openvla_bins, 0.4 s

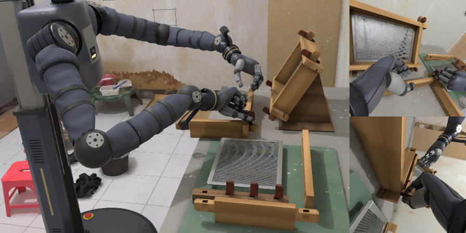R 228 -1 1222, 89 46 4, 20 -46 86, 0, tips 15 36 125, 16 57 126, 7 45 64, -10 42 57, -21 41 53. L 247 -112 1364, -16 86 -48, -97 -4 26, 24, tips 15 -28 124, 21 -67 125, 4 -67 125, -13 -67 122, -28 -69 109. Camera 1413, -8 -91 -41

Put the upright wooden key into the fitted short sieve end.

128 128 128 128 128 128 25 128 124 128 127 134 128 128 127 131 128 128 131 128 127 130 128 128 128 128 128 128 64 128 128 128 128 128 128 128 128 128 128 128 128 128 128 128
